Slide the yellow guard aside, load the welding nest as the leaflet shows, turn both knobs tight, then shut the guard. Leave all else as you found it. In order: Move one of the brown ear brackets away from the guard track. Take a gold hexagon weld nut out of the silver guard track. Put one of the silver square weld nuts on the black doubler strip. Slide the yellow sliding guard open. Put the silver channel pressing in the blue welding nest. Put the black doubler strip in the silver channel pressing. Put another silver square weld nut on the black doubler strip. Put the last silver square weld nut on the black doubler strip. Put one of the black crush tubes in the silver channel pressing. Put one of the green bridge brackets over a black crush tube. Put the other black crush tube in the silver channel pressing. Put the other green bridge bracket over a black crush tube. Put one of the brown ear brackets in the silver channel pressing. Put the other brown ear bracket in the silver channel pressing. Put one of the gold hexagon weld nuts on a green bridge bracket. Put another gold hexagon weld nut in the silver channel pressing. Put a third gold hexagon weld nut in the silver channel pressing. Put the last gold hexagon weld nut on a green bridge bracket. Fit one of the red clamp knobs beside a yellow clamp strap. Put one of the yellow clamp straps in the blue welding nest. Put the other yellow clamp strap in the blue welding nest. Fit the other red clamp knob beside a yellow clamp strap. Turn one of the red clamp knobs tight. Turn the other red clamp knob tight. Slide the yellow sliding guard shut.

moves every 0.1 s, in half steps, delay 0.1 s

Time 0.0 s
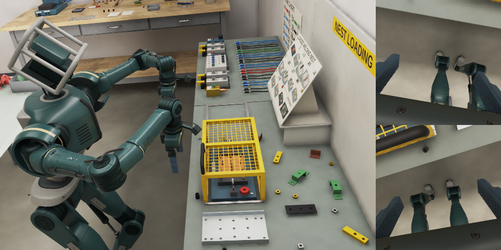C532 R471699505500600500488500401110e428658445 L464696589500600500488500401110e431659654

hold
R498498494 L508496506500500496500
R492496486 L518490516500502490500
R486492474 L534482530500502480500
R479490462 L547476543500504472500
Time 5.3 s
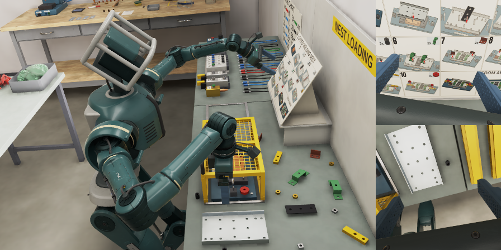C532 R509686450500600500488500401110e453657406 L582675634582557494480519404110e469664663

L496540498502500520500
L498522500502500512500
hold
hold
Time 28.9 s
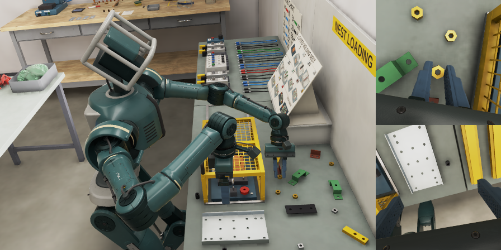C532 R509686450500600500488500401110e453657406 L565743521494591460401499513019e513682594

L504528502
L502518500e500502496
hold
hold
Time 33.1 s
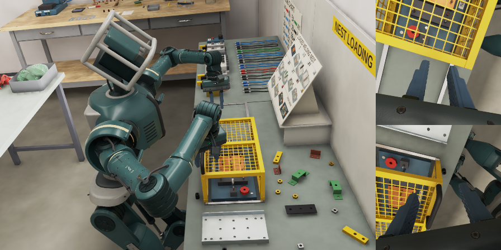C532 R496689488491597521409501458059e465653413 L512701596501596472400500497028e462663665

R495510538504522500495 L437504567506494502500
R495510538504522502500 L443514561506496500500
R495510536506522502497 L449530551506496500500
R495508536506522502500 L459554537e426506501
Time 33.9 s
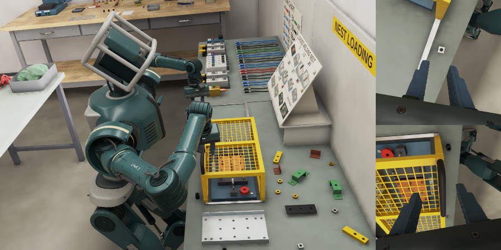C532 R494693505498595531400501491047e471654417 L491719616502598478400500492028e428664669

R495508536506520500500 L488586490
R495508530504518502500 L496572486
R496504522502512502500 L498550488
R498502512502506500500 L500526492
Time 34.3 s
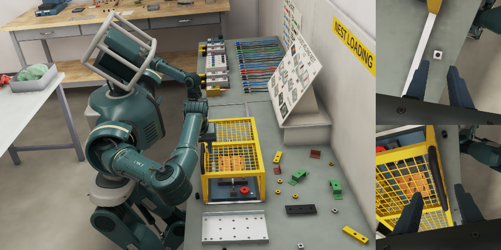C532 R492695511501594534400500504046e474652420 L489735614502598478400500492028e428663669

R500500504502502500503
hold
R500500498500500500500
R500500500500500500495
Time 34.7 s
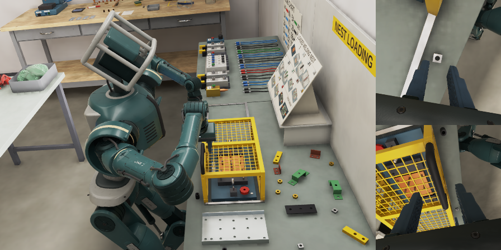C532 R492695512502594534400500506049e475652421 L489737613502598479400500492028e430663669

hold
hold
hold
R500508502 L500508498
R500518506 L500516496500498500500
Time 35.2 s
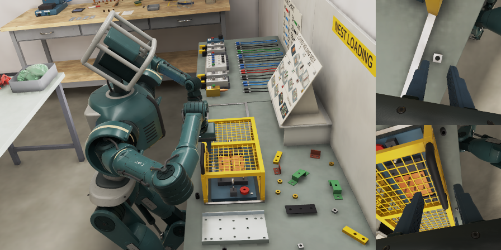C532 R492695512502594534400500506044e475652420 L489737613502598479400500491028e430663669

R502530512 L500526492500496500500
R502536516 L502532490500496500500
R502540516 L500534490
R504540514 L502532490500498500500
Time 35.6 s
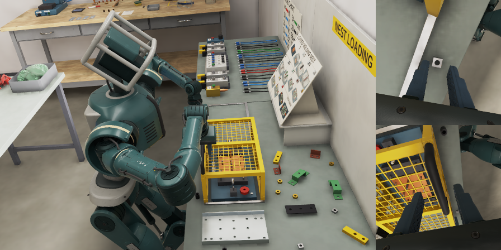C532 R493699514502594534400500506044e477654422 L489741612502598479401500490028e434663669

R504532510 L500528492
R504524506 L502522496
R502512504 L500512498
R500504502
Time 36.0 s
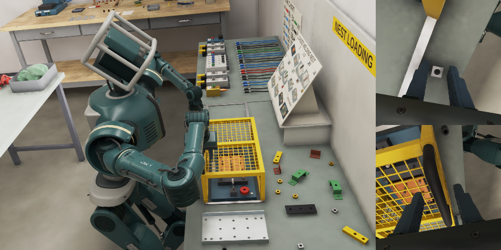C532 R493707517502594534400500506044e479658424 L489748610502598479401500489028e438664669

hold
hold
R500500500500500498460 L500498500500500500472
R498500502500500500460
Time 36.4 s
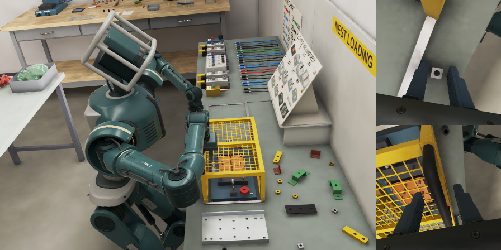C532 R493708517502594534400500506044e480658424 L489748610502598479401500489028e438664669

R498500502500500500460
hold
hold
hold
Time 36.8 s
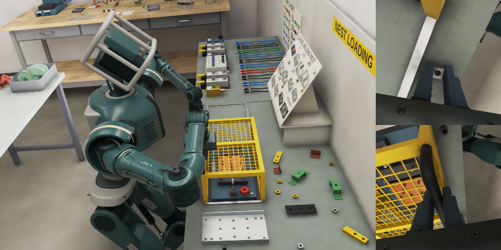C532 R493708517502594534400500506014e480658424 L489748610502598479401500489016e438664669

hold
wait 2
L502484502
L502464504
L500440506
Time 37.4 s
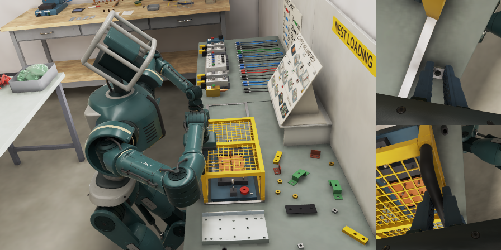C532 R493708517502594534400500506014e480658424 L489746611502598479401500489016e438664669

L502424510e458500499
Re500492502 L504418522
L505420534
L509424542
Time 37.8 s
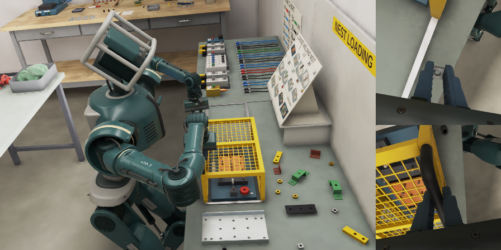C532 R493708517502594534400500506014e480658424 L490730614503598479401500489016e429663669

L513426546e474510496
L513428548
L511430550
L513434550
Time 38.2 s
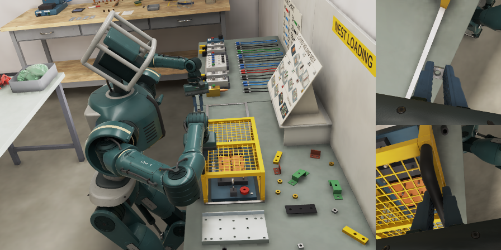C532 R493708517502594534400500506014e480657424 L491717622503598479401500489016e423664668

L517440550
L529448553
L541458557
L549466561500502500500
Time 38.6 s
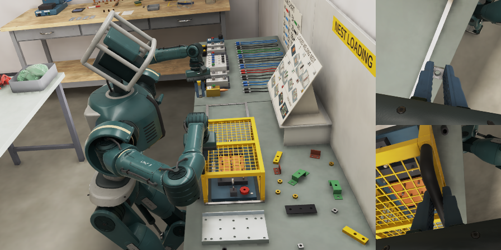C532 R493708517502594534400500506014e480657424 L496703634502598478401500489016e424664668

L551470565
L553470565
L555468565
L555468563502502500500
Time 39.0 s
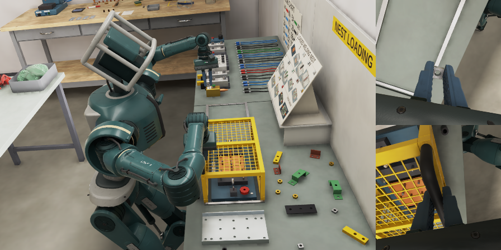C532 R493708517502594534400500506014e480657424 L506696648502597478401500490016e433664669

L553470563
L553472563
L551474563
L543480551
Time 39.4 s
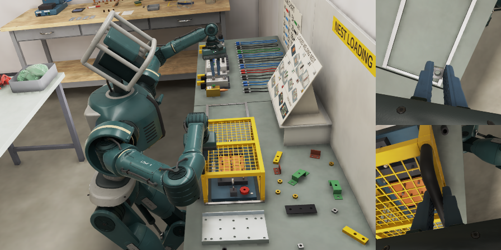C532 R493708517502594535400500506014e480657424 L517690661501598478400499491016e445663669

L531484537502502500500
L516492520
hold
hold
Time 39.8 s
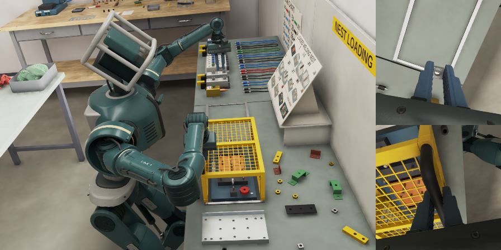C532 R493708517502594535400500506014e480657424 L522687668501598478400499492016e454663668

hold
R504500512
R505500528
R507498550502500500500
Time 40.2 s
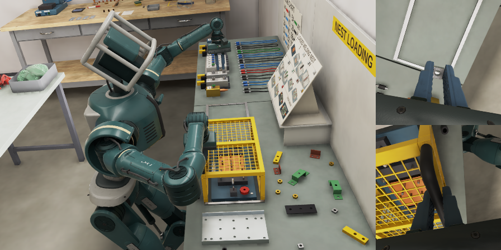C532 R493708518502594534400500506014e480657425 L522687668501598479400499492016e454663668

R511498566506500500500
R511500574510500498500
R509500574512502498500
R509500572512502498500e531504547
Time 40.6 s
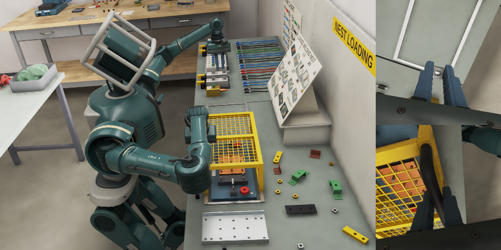C532 R493708531502593537400500506014e488657434 L522687668501598479400499492016e454663668

R509502574514502500500
R511502574514502498500
R511502574512502498500
R509502574512502500500
